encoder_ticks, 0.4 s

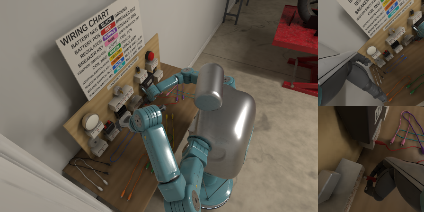R joints 82 21 -80 89 -130 89 -5, 609 -72 847, 49 48 -72, -5 -82 -58, 2, tips 17 34 106, 18 57 108, 6 45 65. L joints 33 124 32 107 125 -93 32, 329 341 1283, 0 0 -100, -100 0 0, 96, tips 15 12 123, 21 -106 124, 4 -106 125. Torso joints 232. Base. Camera 13 601 1927, 35 -52 -78, -87 -49 -6
2982,2282,1139,3056,570,3066,1994,2,17,34,106,18,57,108,6,45,65,2427,3456,2413,3267,3472,995,2411,96,15,12,123,21,-106,124,4,-106,125,232,0,0,2048

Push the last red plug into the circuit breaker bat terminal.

2987,2268,1139,3030,572,3069,1993,0,17,38,104,19,51,105,6,45,63,2427,3456,2413,3267,3472,995,2410,96,15,12,123,21,-106,124,4,-106,125,232,0,0,2048
